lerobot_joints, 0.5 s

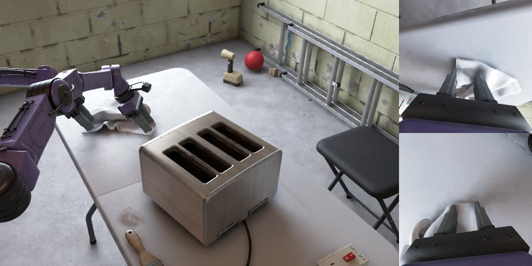R joints 105 -10 -17 41 8 -72 -72, 697 -312 30, 12 -48 -87, -97 -23 0, 40. L joints 102 -10 44 43 -13 -51 -23, 654 -112 29, 21 -46 -86, 91 41 0, 40. Torso joints 564. Camera -454 -812 892, 78 21 -59, 27 -96 0
{"right_j1.pos": 105.2, "right_j2.pos": -10.4, "right_j3.pos": -17.3, "right_j4.pos": 40.7, "right_j5.pos": 8.5, "right_j6.pos": -72.5, "right_j7.pos": -72.0, "right_grip.pos": 43, "left_j1.pos": 101.6, "left_j2.pos": -10.4, "left_j3.pos": 44.4, "left_j4.pos": 42.6, "left_j5.pos": -12.6, "left_j6.pos": -50.7, "left_j7.pos": -23.4, "left_grip.pos": 43, "t1.pos": 564.4}

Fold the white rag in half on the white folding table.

{"right_j1.pos": 103.4, "right_j2.pos": -10.2, "right_j3.pos": -17.5, "right_j4.pos": 39.7, "right_j5.pos": 8.1, "right_j6.pos": -71.7, "right_j7.pos": -71.3, "right_grip.pos": 43, "left_j1.pos": 100.2, "left_j2.pos": -11.3, "left_j3.pos": 43.4, "left_j4.pos": 41.7, "left_j5.pos": -13.0, "left_j6.pos": -49.8, "left_j7.pos": -22.9, "left_grip.pos": 43, "t1.pos": 564.2}
